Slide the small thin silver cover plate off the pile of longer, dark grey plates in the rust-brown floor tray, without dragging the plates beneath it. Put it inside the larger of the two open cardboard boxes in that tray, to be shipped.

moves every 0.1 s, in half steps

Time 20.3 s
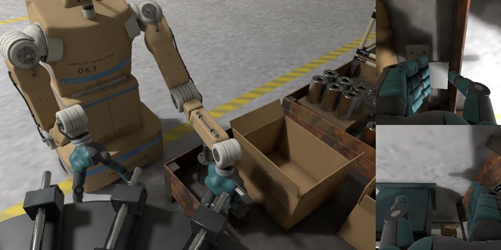C542 R432700391528588463580500560156t500404681i543593684m514593684r486593684l457593684e369696459 L532728401500600500420500440045t500537680i543466684m514466684r486466684l457466684e498663477

hold
hold
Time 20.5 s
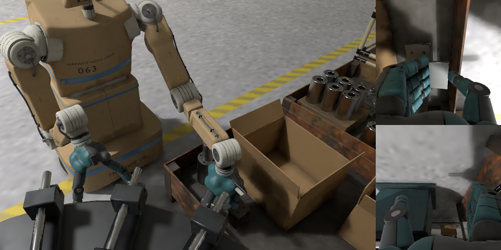C542 R432700391528588463580500560156t500404681i543593684m514593684r486593684l457593684e369696459 L532728401500600500420500440045t500537680i543466684m514466684r486466684l457466684e498663477

L500478504496500498500
L502462504494500496500
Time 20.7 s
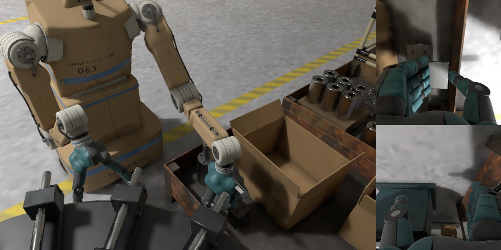C542 R432700391528588463580500560156t500404681i543593684m514593684r486593684l457593684e369696459 L532725402501600498420500440045t500537680i543466684m514466684r486466684l457466684e498664478

L504454504494500496500
L504450504494500496500
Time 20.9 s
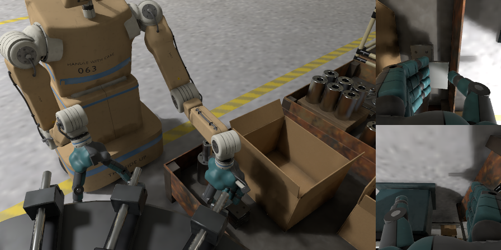C542 R432700391528588463580500560156t500404681i543593684m514593684r486593684l457593684e369696459 L533721402503600496420500440045t500537680i543466684m514466684r486466684l457466684e498665480

L504446506494500494500
L504444506492500494500
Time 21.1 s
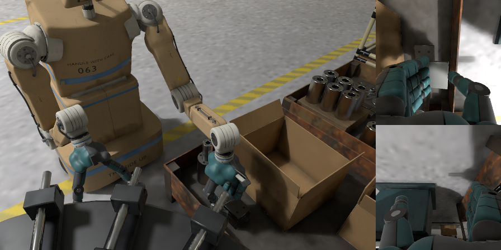C542 R432700391528588463580500560156t500404681i543593684m514593684r486593684l457593684e369696459 L533715402505600493420500440045t500537680i543466684m514466684r486466684l457466684e499666481

L508442506492500494500
L510440506490500492500
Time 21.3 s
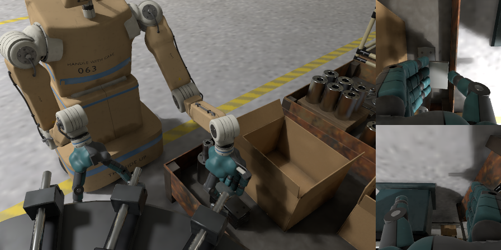C542 R432700391528588463580500560156t500404681i543593684m514593684r486593684l457593684e369696459 L534709403508599489420500440045t500537680i543466684m514466684r486466684l457466684e499667483

L510436506488500491500
L510432508488500491500
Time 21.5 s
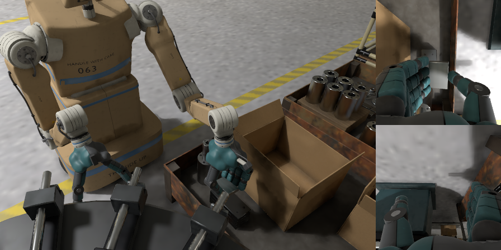C542 R432700391528588463580500560156t500404681i543593684m514593684r486593684l457593684e369696459 L535702403512598484420499440045t500537680i543466684m514466684r486466684l457466684e500668485

L512430509485500489500
L514430509483500487500
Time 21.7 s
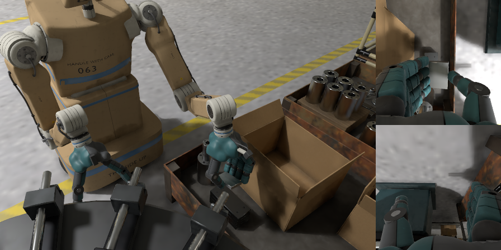C542 R432700391528588463580500560156t500404681i543593684m514593684r486593684l457593684e369696459 L537694404516596478420500440045t500537680i543466684m514466684r486466684l457466684e501669487

L519428511483500487500
L521426511483500489500
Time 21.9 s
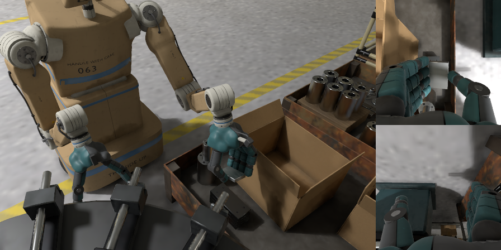C542 R432700391528588463580500560156t500404681i543593684m514593684r486593684l457593684e369696459 L539686405521593471420500440045t500537680i543466684m514466684r486466684l457466684e503669489

L527426513485500489500
L533426516485500489500
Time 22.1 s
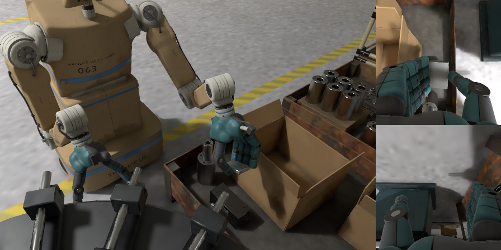C542 R432700391528588463580500560156t500404681i543593684m514593684r486593684l457593684e369696459 L543678406525591466420500440045t500537680i543466684m514466684r486466684l457466684e506669491

L543426522483500489500
L551430528485502489500
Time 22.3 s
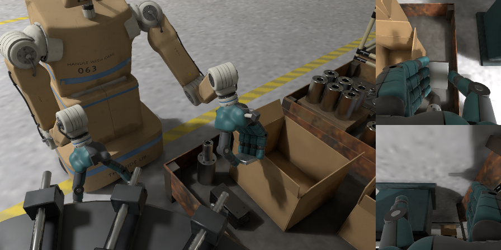C542 R432700391528588463580500560156t500404681i543593684m514593684r486593684l457593684e369696459 L548670409529587460420499440045t500537680i543466684m514466684r486466684l457466684e512667494

L560446533490500490500
L564464539492500494500
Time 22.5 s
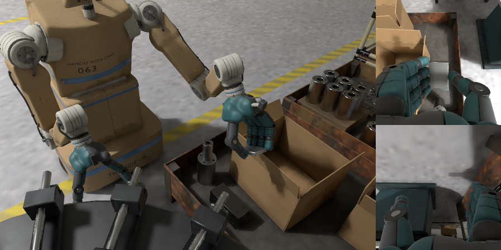C542 R432700391528588463580500560156t500404681i543593684m514593684r486593684l457593684e369696459 L555666413532585457420500440045t500537680i543466684m514466684r486466684l457466684e519664500

L568480547494500496500
L571488553
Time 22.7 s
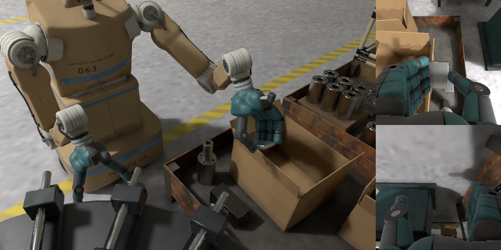C542 R432700391528588463580500560156t500404681i543593684m514593684r486593684l457593684e369696459 L563664418533583456420500440045t500537680i543466684m514466684r486466684l457466684e526661508

L573494557498500498500
L575494559
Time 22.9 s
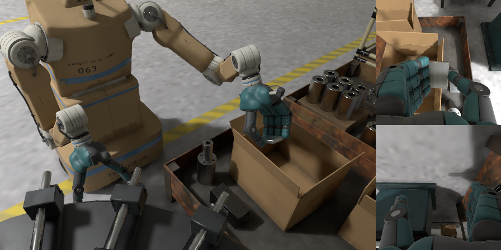C542 R432700391528588463580500560156t500404681i543593684m514593684r486593684l457593684e369696458 L571664424533583455420500440045t500537680i543466684m514466684r486466684l457466684e532657517

L577496560
R498498500 L577498560500500500500
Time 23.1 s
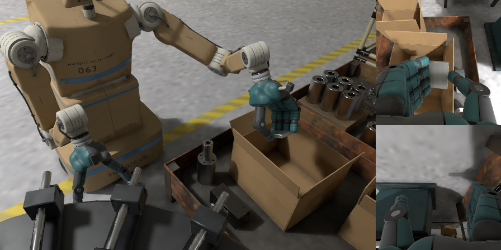C542 R432700391528588463580500560156t500404681i543593684m514593684r486593684l457593684e369696458 L580664431533583455420500440045t500537680i543466684m514466684r486466684l457466684e537652527

L577508562502500502500
L573520563506498502500
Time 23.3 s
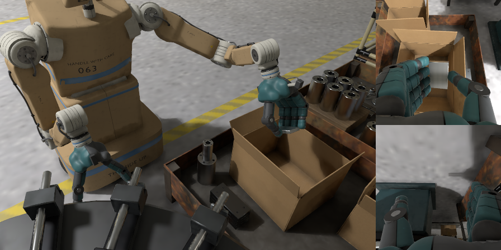C542 R432700391528588463580500560156t500404681i543593684m514593684r486593684l457593684e368696458 L588666438532584456420500440045t500537680i543466684m514466684r486466684l457466684e540647535

L556532549508498504500
L534542532510500506500
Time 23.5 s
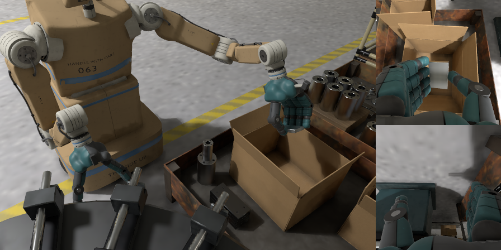C542 R432700391528588463580500560156t500404681i543593684m514593684r486593684l457593684e368696458 L594671443530586459420500440045t500537680i543466684m514466684r486466684l457466684e541644539

L517558523516498507500
L507572518520498509500
